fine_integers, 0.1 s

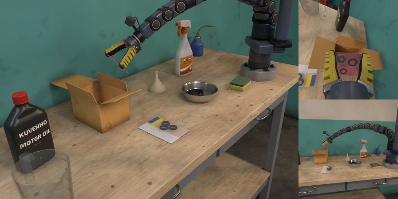R 640 376 240, 74 42 -54, 63 -71 31, 56. Camera 542 1312 536, -1 -90 -44, -100 3 -4
64031,37624,23998,-24331,-11626,-14801,5634

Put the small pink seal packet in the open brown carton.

67423,36356,24648,-24335,-9667,-15578,4494
